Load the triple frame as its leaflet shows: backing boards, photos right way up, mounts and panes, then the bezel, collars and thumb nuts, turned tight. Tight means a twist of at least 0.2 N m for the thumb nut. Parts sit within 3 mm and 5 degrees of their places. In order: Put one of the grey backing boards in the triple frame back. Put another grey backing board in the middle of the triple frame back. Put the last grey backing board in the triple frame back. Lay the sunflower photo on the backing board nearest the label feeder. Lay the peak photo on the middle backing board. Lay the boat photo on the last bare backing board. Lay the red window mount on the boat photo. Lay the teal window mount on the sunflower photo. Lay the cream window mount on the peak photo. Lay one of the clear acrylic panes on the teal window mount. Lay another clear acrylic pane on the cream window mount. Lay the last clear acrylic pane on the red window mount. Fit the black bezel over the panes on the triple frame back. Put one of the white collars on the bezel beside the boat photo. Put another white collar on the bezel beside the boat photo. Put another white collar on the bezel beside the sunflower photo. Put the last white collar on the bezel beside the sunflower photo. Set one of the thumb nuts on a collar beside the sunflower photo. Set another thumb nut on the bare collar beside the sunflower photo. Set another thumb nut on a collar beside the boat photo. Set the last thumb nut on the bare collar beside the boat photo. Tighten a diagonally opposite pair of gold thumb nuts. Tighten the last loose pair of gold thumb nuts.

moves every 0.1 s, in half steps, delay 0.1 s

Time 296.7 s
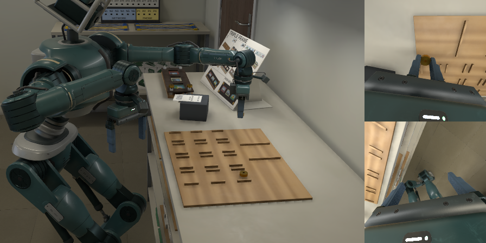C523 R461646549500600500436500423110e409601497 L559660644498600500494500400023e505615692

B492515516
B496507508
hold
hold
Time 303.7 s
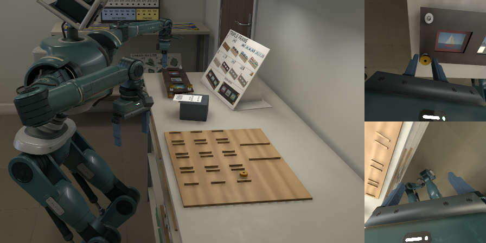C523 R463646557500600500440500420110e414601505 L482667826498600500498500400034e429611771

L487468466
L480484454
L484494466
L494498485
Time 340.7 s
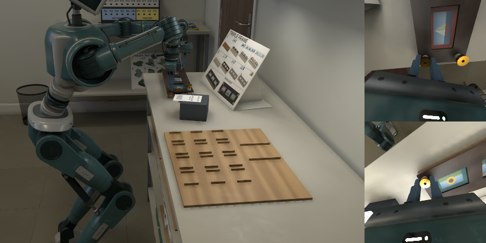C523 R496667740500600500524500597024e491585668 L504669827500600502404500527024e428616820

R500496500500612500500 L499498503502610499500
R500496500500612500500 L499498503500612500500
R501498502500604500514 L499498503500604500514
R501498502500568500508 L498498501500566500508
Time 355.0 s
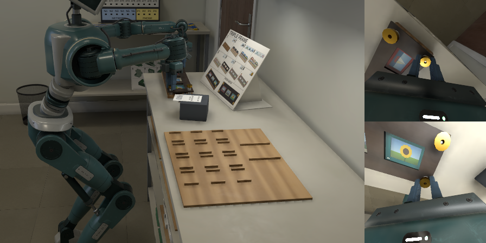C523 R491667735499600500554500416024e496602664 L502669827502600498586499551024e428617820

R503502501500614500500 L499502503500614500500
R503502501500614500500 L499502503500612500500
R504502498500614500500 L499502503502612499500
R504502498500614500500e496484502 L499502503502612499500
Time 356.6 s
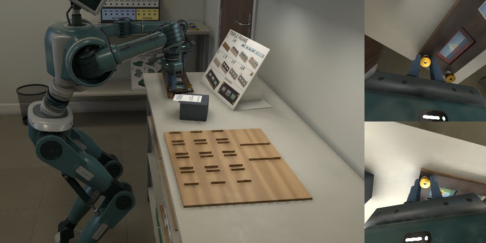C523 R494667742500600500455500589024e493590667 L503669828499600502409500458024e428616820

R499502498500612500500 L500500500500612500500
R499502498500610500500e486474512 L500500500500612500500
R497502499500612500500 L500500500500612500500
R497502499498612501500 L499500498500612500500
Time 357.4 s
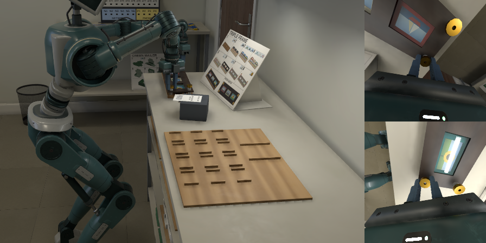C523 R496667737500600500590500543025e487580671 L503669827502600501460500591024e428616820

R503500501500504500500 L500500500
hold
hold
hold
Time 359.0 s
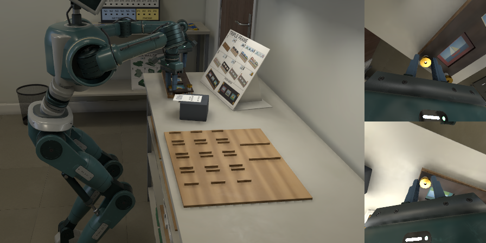C523 R492667742500600500429500571032e493591667 L504669828498600501427500431032e428616820

R500500500500388500500 L500500500500390500500
R500502500500388500500 L500500500500388500500
R502502499500388500500 L500500500500386500500
R500500500500388500500e503510496 L499500498500388500500
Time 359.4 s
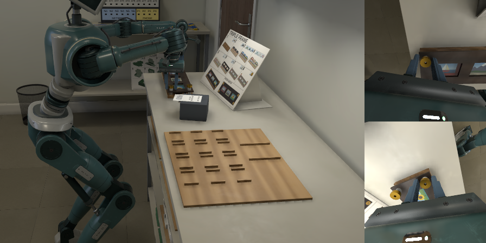C523 R490668741500600500400500498032e495595665 L503669828498600500499500400032e428616819

R498500501500390500500 L499500498500390500500
R498498501500390500500 L497500499500388500500
R500500500500388500500 L500500500500388500500
R500502500500388500500 L500500500500388500500
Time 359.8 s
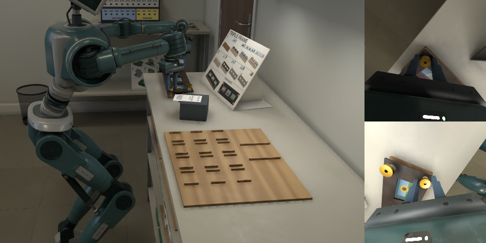C523 R489667738500600500432500427032e495598665 L502669828499600498571500430032e428617820

R500502500500388500500 L500500500500388500500e498494501
R502500499500390500500 L500500500500390500500
R500500500500390500500 L500500500500390500500
R500500500500388500500e501506502 L500502500500388500500
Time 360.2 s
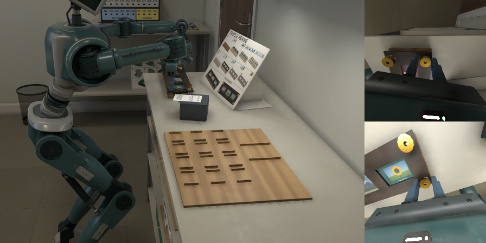C523 R490667736500600501506501400032e496601664 L502669828501600498600499503032e428616820

R500500500498388501500 L500502500500388500500
R501500502500388500500 L499500498500388500500
R501500502500388500500 L499500498500388500500
R500500500500396500500 L498500501500396500500
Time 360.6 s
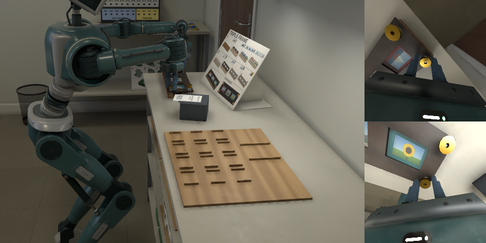C523 R492668735499600500577501436032e496603664 L502669827502600499567499574032e428617820

R500500500500434500500 L499500503500434500500
R500500500500474500500 L501500502500474500500
L500500500
R500500500500500500483 L500500500500500500483
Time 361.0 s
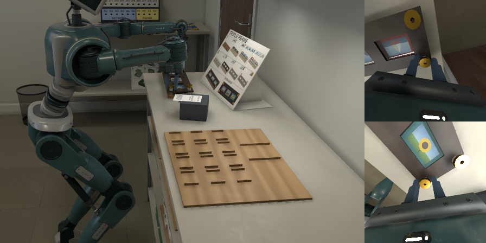C523 R494667735499600500596501471032e497605664 L502669827502600500532499595032e428617820

hold
hold
hold
hold
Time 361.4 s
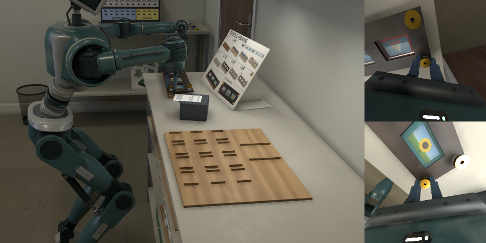C523 R494667735499600500596501471023e497605664 L502669827502600500532499595024e428617820

hold
R500500500500544500500 L500500500500542500500
R500502500500586500500e498486501 L500500500500584500500
R499500498500606500500 L500498500500602500500
R499500498500606500500 L499498498500602500500
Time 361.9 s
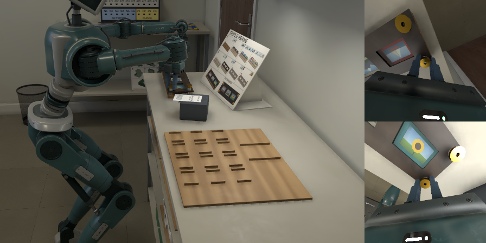C523 R493667735499600500583501444023e496603664 L502669827502600499558499581024e428617820

R499500498500606500500 L499498498500602500500
R500500500500606500500 L499498498500602500500
R500500500500608500500 L501500497500604500500
R500500500500606500500 L501500497500604500500
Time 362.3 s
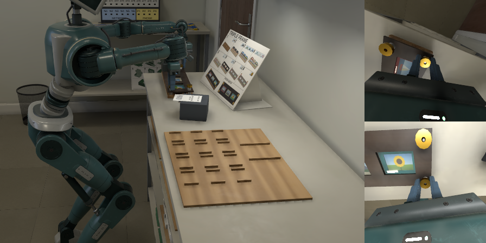C523 R490667736500600501521501402023e496601664 L502669828501600498598499521024e428617820

R500500500500606500500e496484505 L501500497500604500500
R500500500500606500500 L499500498500602500500
R500500500500608500500 L499500498500602500500
R500500500500608500500 L501500497500604500500
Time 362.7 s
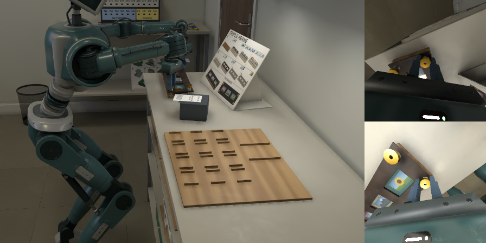C523 R489668738500600501447501415023e495599665 L502669828500600498586499449024e428617820

R500500500500608500500 L499500498500604500500
R500500500500606500500 L499500498500602500500
R500500500500606500500e494480506 L499500498500604500500
R502500499500606500500 L499500498500602500500
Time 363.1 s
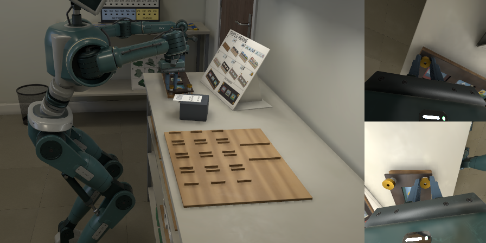C523 R489668741500600500403501477023e495597665 L503669828498600499529499404024e428617820

R502500499500606500500 L497500499500602500500
R500500500500606500500 L498500501502604499500
R501500502500608500500 L498498501502604499500
R501500502500608500500 L500498500500602500500
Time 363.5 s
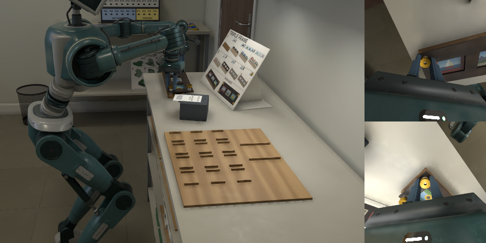C523 R491668742501600500414500551023e494593666 L503669828498600500456500410024e428616820

R502500499500606500500 L500500500501602502500
R502502499500606500500e491478505 L501500502500604500500
R502502499500608500500 L501498502500604500500
R502502499500602500500 L501498502500598500500
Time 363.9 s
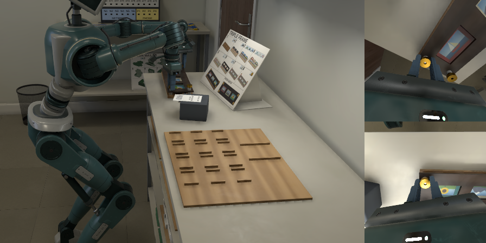C523 R494668742500600500473500596024e492590667 L503669827499600502407500463024e428616820

R502502499500566500500 L502498499502564499500
hold
L500500500500506500500
R500500500500502500500
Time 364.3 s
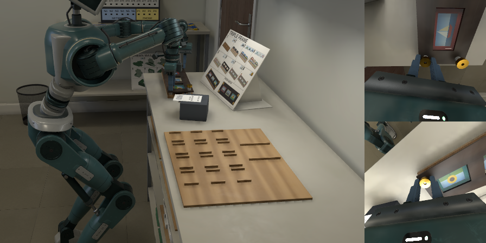C523 R496668740500600500521500598025e491587668 L503669827500600502400500508025e428616820

hold
hold
R500500500500500500514 L500500500500500500514
R500500500500500500509 L500500500500500500509
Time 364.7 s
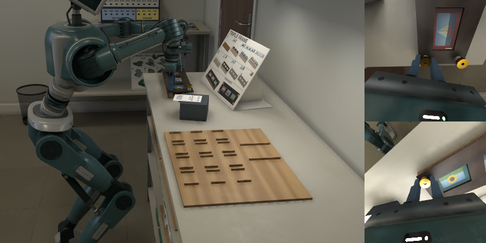C523 R496668740500600500521500598025e491587668 L503669827500600502400500509025e428616820

hold
hold
R500498500 L500498500
R500482500 L502482499
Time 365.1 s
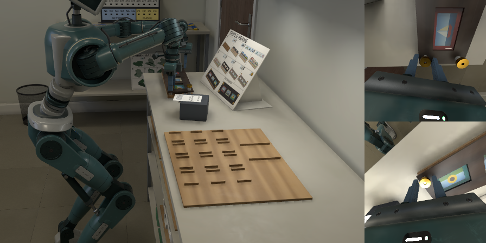C523 R496668740500600500521500598034e491587668 L503669827500600502400500509034e428616820

R499464498 L502468499
R499460498 L499462498
R500466500500494500500 L497470499500492500500
R501480502500458500500 L498482501500458500500
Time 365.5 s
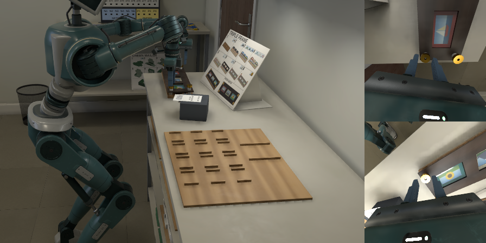C523 R495661740500600500521500598034e490584666 L504663827500600502400500508034e428614820

R500494500500418500500 L499492503500420500500
R499500498500398500500 L501498502500398500500
R497500499500392500500 L501500502500394500500
R498500501500394500500e505512497 L500500500500394500500e500494500
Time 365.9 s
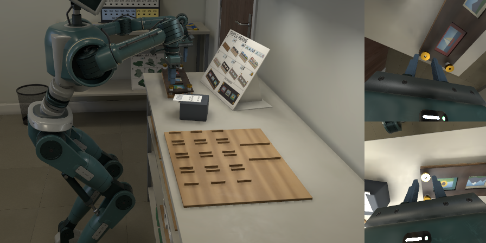C523 R494659742500600500464500593034e492586665 L504661828499600502412500453034e428613820

R500502500500392500500 L500500500500394500500
R500500500500394500500 L502498499500394500500
R498500501500394500500 L502500499500394500500
R501498502500394500500 L500500500500394500500
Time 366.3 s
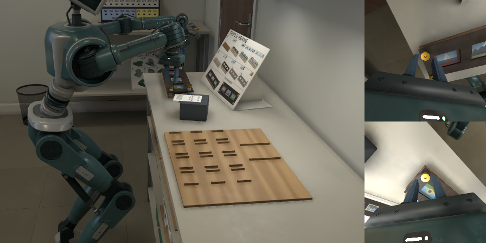C523 R491659742500600500409500542034e493590664 L503661828498600501469500405034e429612819

R501498502500392500500 L500500500499394498500
R500500500500392500500 L500500500500394500500
R499502498500392500500 L500500500500394500500
R499502498500394500500 L499500498500394500500
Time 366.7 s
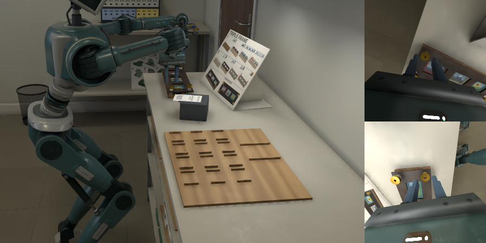C523 R489659740500600500406500466034e494594664 L503661828498600499544500410034e429613819

R500502500500394500500e503508496 L499498498500394500500
R500500500500394500500 L500500500500394500500
R503498501500392500500 L501500502500392500500
R503500501500394500500 L501502502500394500500
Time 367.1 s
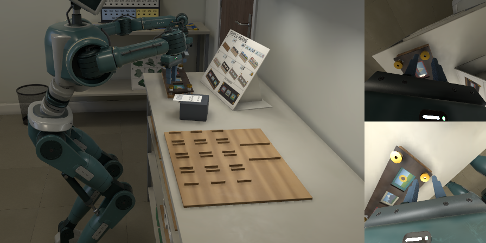C523 R489659737500600500456500410034e495596664 L502661828500600498594500466034e429613819

R503500501500398500503 L498500501500400500503
R512498501500426500500 L486500499500426500500
R524498503500456500496 L473500496500456500495
R535502506500468500500 L463502495500468500500
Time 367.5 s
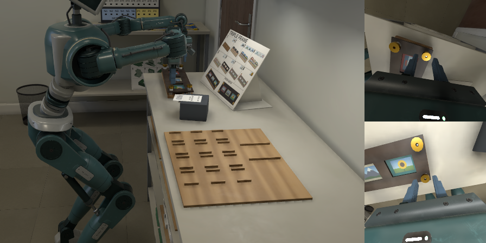C523 R492659736500600500516500401037e496599664 L500661827501600498596499527037e427614820

R543504509500466500500 L458502493498466501500
R548502509500466500500 L451502492498464501500
R548498509500464500500 L449502493500464500500
R548498509500464500500 L448500496500466500500
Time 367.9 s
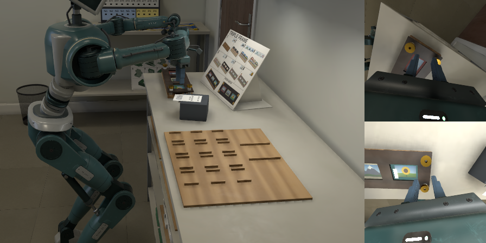C523 R502660737499600500540500408032e496601665 L491662826501600499587499549032e418615825

R547500507500464500500 L451500497498466501500
R539500504500472500500 L460498494498472501500
R529500503501480497500 L474498494498480501500
R515500503501488497500 L488498495500490500500
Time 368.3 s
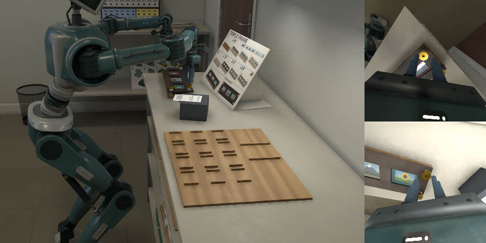C523 R511659738499600500559500420032e495603668 L482661825502600499574499567032e409615829

L496500497500496500500
hold
L500500500
R502502499 L500502500
R502516499 L502516499
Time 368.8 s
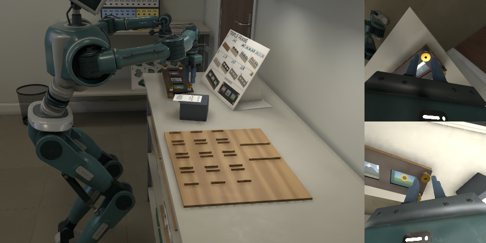C523 R513659738500600500562500422032e495603668 L481661824502600499572500570032e407615830

R502530499 L503530501e500504500
R500536500 L503534501e500504500
R500530500 L503530501
R498518501 L500518500
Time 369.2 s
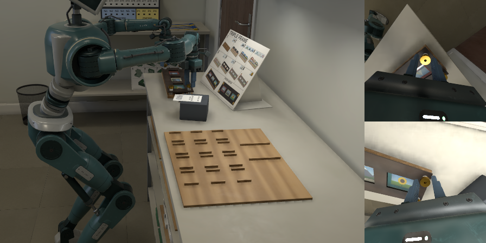C523 R513665738500600500562500422032e496606668 L482667824502600499572500570032e407616830

hold
hold
R500500500500500500486 L500500500500500500487
hold
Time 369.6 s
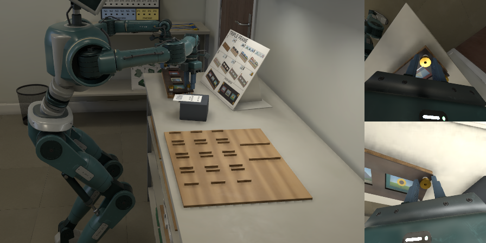C523 R513667738500600500562500422032e496607668 L482668824502600499572499570031e407617830

hold
hold
hold
R500500500500500500492 L500500500500500500493
L500500500500500500504
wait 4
R500500500500546500500 L500500500500546500500
R498502501500592500500 L500500500500592500500
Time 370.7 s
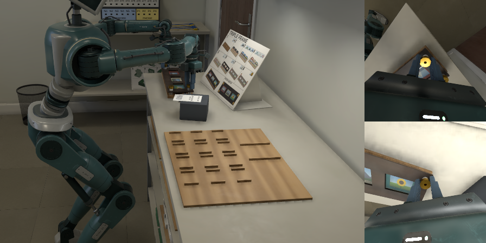C523 R513667738500600500562500422024e496607668 L482668824502600499572500570024e407617830

R498502501500612500500e497486499 L500500500500612500500
R498502501501612502500 L500500500500614500500
R498502501501612502500 L500500500500614500500
R498502501500614500504 L500500500500614500500
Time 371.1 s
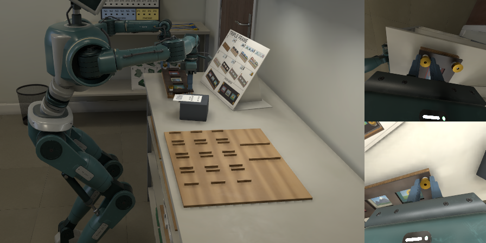C523 R511667739500600500495500400024e495605669 L481668825501600498600500504024e407617830

R499500503500614500500 L502500499500614500500
R499500503500612500500 L502500499502614499500
R499500503502612499500 L503500501502614499500e498490501
R500500504502614499500 L503500501500614500500
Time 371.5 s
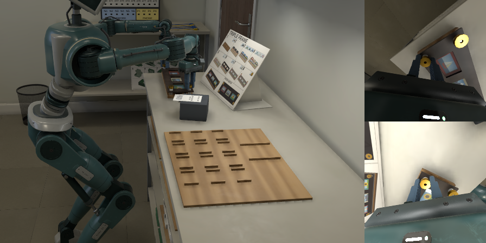C523 R510667741500600500423500436024e495604669 L481668825499600498571500430024e407617830

R500500504500614500500 L503500501500616500500
R500500504500612500500 L502500499500614500500
R500500504502614499500 L504500498500614500500
R502500504502614499500e497484504 L504500498500614500500
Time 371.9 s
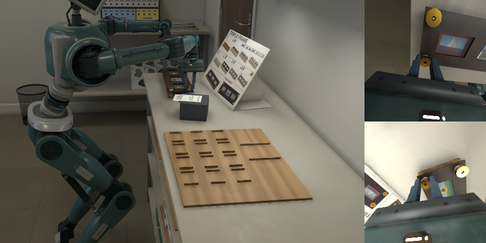C523 R511667744500600499401500512024e495603669 L482668826498600500497500400024e407616830

R503500505502612499500 L504500498499614498500
R503500505501614497500 L502500499499616498500
R502498504501614497500 L502500499500616500500
R502498504500614500500 L502498499500616500500
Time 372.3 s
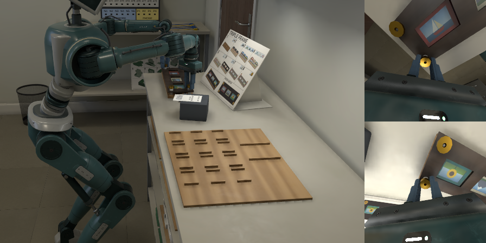C523 R514667745500600500441500580024e494600669 L482668825499600502425500434024e407616830

R502498504500614500500 L502498499500614500500
R502498504499614498500 L501498497500614500500
R501498502501614497500 L501498497500616500500
R501498502502612499500 L499498498500614500500e498492501
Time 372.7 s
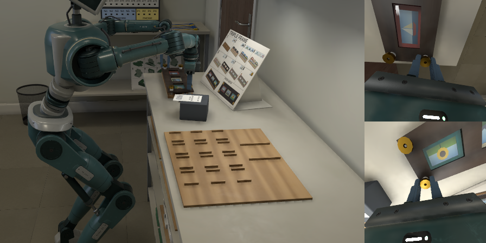C523 R516667743500600499519501598024e494598670 L483668825500600502401500511024e407617830

R501500502500614500500 L499498498500614500500
R500500500500614500500e491478509 L499500498500614500500
R500500500500614500500 L499500498500614500500
R500500500500606500514 L499498498500608500515
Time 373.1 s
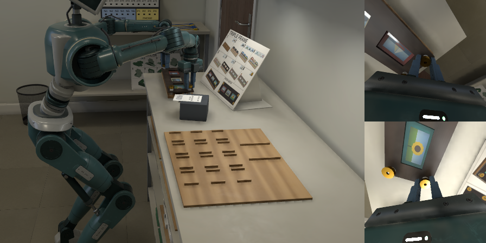C523 R517667740500600500585500553024e493594671 L482668824502600501441500580024e407616830

R500500500500568500508 L499498498500570500508
R500500500500526500500
hold
R500500500500500500500
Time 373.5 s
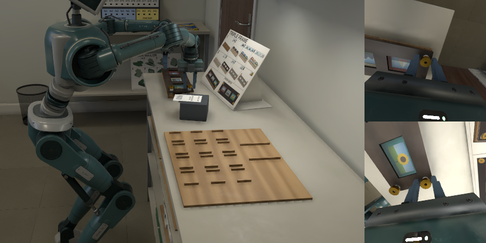C523 R516667739500600500600500505032e492592672 L482668824502600500488500599032e407616830

hold
hold
R500498500500454500500 L498500501500456500500
R500498500500410500500 L500500500500410500500
R502500499500390500500 L500502500500390500500
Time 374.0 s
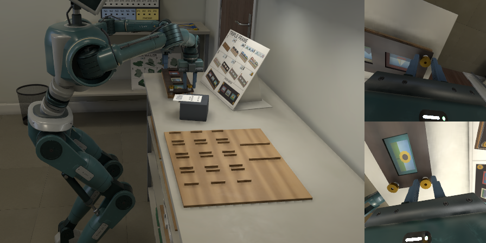C523 R516667740500600500597500526032e492593672 L482668824502600501468500595032e407616830

R502502499500388500500 L502502499500388500500
R500502500500388500500 L502500499500388500500e500496500
R500500500500388500500 L500500500498388501500
R500500500500390500500 L500500500498390501500
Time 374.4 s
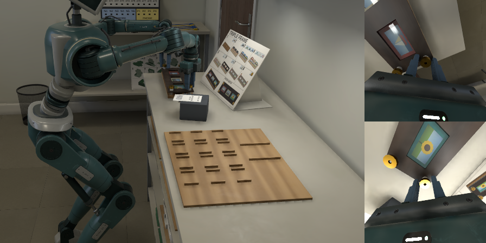C523 R517667742500600500548500588032e493596671 L483668824501600502409500542032e407616830

R500500500500390500500 L500500500500388500500
R500500500500388500500 L500500500500388500500
R501502497502388499500 L498500501500388500500
R500500500500388500500 L499500503500390500500
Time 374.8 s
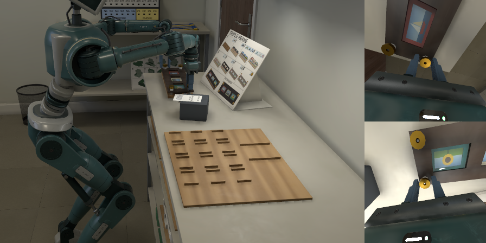C523 R515667744500600500470500595032e494599670 L483668825499600501407500463032e407617830

R500500500500388500500 L500500500500390500500e498492501
R498500501500390500500 L502500499500390500500
R500500500500390500500 L502498499500388500500
R500500500500388500500 L502500499500388500500
